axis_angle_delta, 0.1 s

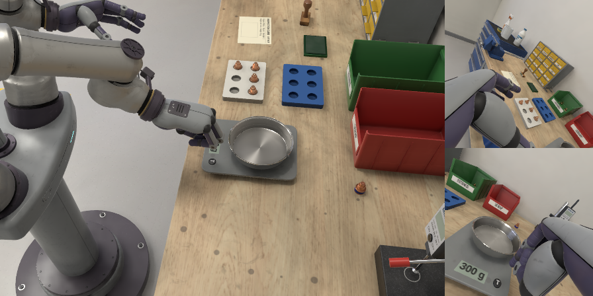R 559 -109 988, 33 1 -94, 93 -15 33, 0, tips 24 49 88, 22 53 137, 6 37 99, -11 31 90. L 351 113 1116, 88 -30 -38, -29 -95 9, 106, tips 17 12 136, 28 -115 137, 5 -116 138, -18 -116 134. Camera 614 -694 1674, -3 64 -77, 100 5 0

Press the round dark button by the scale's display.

right position: 0.0 -0.1 -2.3; rotation: -0.03 0.71 -0.71 0.7; thumb: -0.1 -0.1 0.0; index: 0.0 0.0 0.0; middle: 0.0 0.0 -0.1; ring: 0.0 0.0 -0.2
left position: 0.0 0.0 0.0
